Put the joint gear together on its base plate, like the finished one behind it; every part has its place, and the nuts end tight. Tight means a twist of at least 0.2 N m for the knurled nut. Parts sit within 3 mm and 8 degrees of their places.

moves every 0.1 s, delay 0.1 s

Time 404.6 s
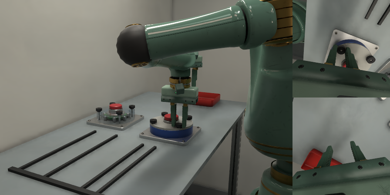C514 R544565563500600499408500461051e605504602 L528582484500600500411500546024e496513420

L500499500500508500500
hold
hold
L500500500500509501500
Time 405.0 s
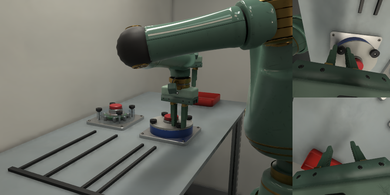C514 R544565563500600499408500461051e605504602 L528582484500600500417500556023e496513420

L500500500500518501500
L500500500500518500500
L500500500500515500500
L500500500500514500500
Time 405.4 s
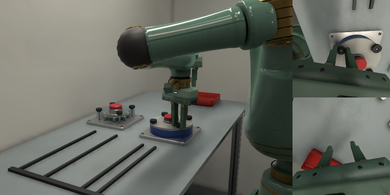C514 R544565563500600499408500461051e605504602 L528582484500600500431500572023e496514420

L501500501500514500500e507527494
L502499501500514500500e522565487
L501500501501516500500e540589488
L501501500501518499500e552588494
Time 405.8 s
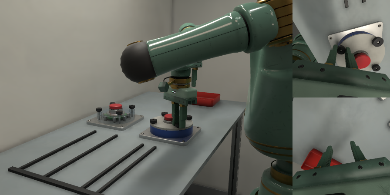C514 R543565563500600499408500461051e605504602 L528582484499600499448501585023e505536416

L500502500501516500500e545562501
L500503500501509500500
hold
hold
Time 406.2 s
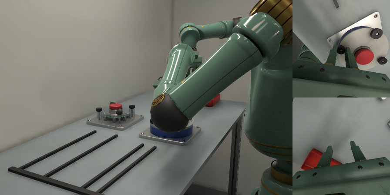C514 R544565563500600499408499461051e605504602 L528582484500600500464500593022e516551416

hold
L501503500500500500520
hold
hold
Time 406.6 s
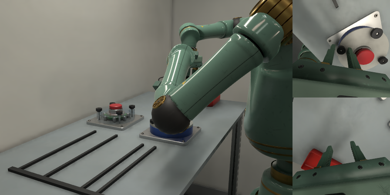C514 R544565563500600499408500461051e605504602 L528582484500600500465500594042e516552416

hold
L501496500
L500491500
L500484500
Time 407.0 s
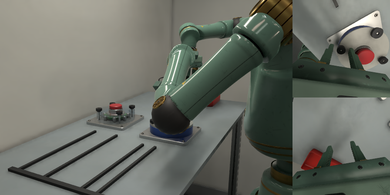C514 R544565563500600499408500461051e605504602 L528581484500600500465500594042e515551417

L500476500
L499472499499498500500e480474506
L496472495499494500500
L493477492500490500500
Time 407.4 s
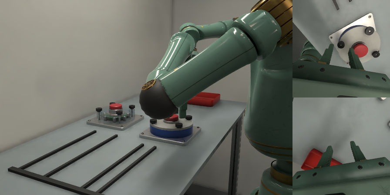C514 R544565563500600499408500461051e605504602 L527570483499600500461500592042e507540418

L490486491500486500500
L488493490500483500500
L487496489500482500500
L486496488500482500500
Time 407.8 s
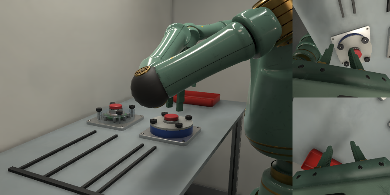C514 R544565563500600499408500461051e605504602 L522566479499600500440500580042e504534413

L486497488500482500500
L486497489500482500500
L487496489500482500500
L487496489500482500500
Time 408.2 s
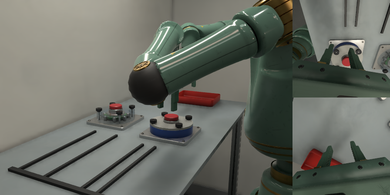C514 R544565563500600499408500461051e605504602 L516564474500600500421500562042e503531406

L487496488500481500500e501495485
L487496488500481500500
L488497488500482500500
L487497488500482500500
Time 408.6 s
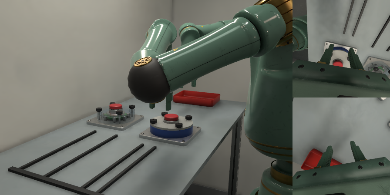C514 R544565563500600499408500461051e605504602 L510563469500600500407500537042e503528400

L487497488500482500500
L487497488500482500500
L487497488500482500500
L487497488500482500500
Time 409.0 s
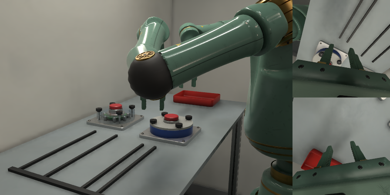C514 R544565563500600499408500461051e605504602 L504562464500600500401500511042e504524393

L488497489500483500500
L488497489500482501500
L488497489500482501500
L487497489500482500500
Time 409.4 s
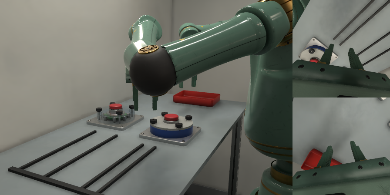C514 R544565563500600499408500461051e605504602 L499561459500600500401500484042e505521388

L486497489500482500500
L487497489500482500500
L487496488500482500500
L487495488500482500500
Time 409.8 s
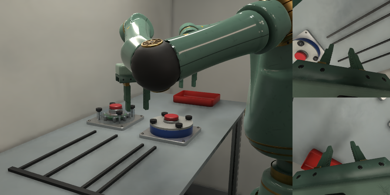C514 R544565563500600499408500461051e605504602 L493560454500600500409500458042e506518384

L487496489500482500500
L487497489499482500500
L487497488499482500500
L488496489500483500500
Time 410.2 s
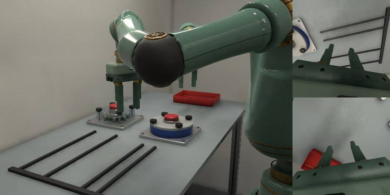C514 R544565563500600499408500461051e605504602 L487558449500600499424500435042e507515381

L489495490500483501500
L490496491500485501500
L491497492500488500500
L492498493500490500500
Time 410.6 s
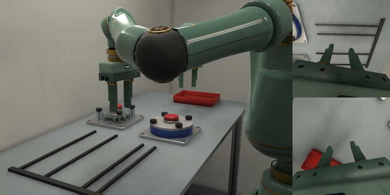C514 R544565563500600499408500461051e605504602 L482557445500600500440500420042e508513378

L494499495500492500500
L496499496500495500500
hold
hold
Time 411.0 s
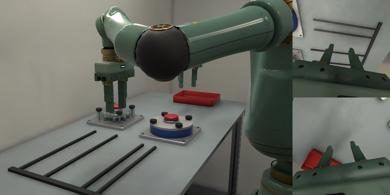C514 R544565563500600499408500461051e605504602 L480556444501600500447500415042e509513378

hold
hold
hold
hold
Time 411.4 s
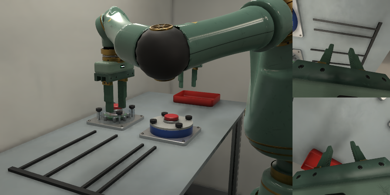C514 R544565563500600499408500461051e605504602 L480556444500600500447500415042e509513378

hold
hold
hold
hold
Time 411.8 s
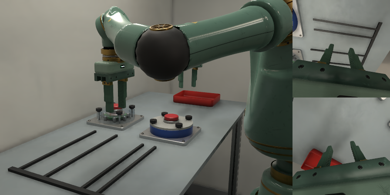C514 R544565563500600499408500461051e605504602 L480556444500600500447500415042e509513378

done
